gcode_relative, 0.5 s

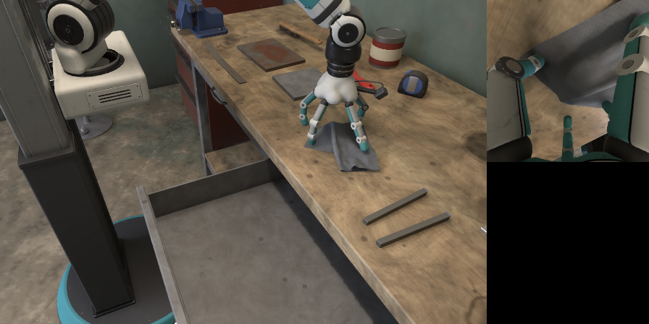R 563 -310 167, -1 1 -100, -97 22 1, 124, tips 0 -69 146, 113 -37 129, 43 61 146, -38 53 147, -112 -37 130. Camera 67 -951 702, 29 72 -63, 92 -39 -3

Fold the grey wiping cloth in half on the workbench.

G91 G1 X-5.1 Y4.5 Z0.0 A0.0 B-0.3 C-2.9 S136.4
M100 (thumb) 0.0 -9.6 -0.6
M100 (middle) 3.4 3.6 0.0
M100 (ring) -4.9 7.8 0.1
